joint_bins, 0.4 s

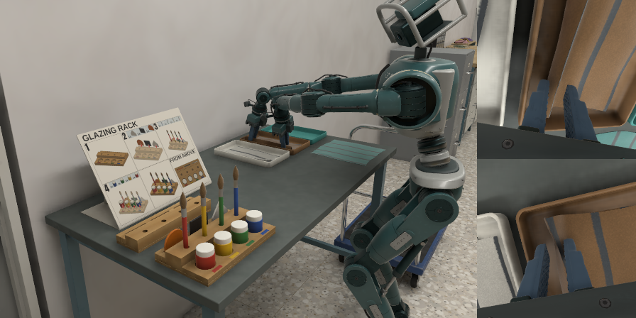R joints 79 7 -84 27 72 -70 -143, 693 -181 36, 25 -6 -97, -26 -97 0, 18. L joints 82 -8 -99 47 103 -66 -143, 524 -131 38, -4 -31 -95, -25 -92 31, 18. Torso joints 363. Base. Camera 85 1570 614, 34 -87 -35, -93 -36 -1

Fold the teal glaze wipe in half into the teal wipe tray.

136 147 127 174 124 117 154 52 144 146 126 164 132 134 146 52 127 128 128 128
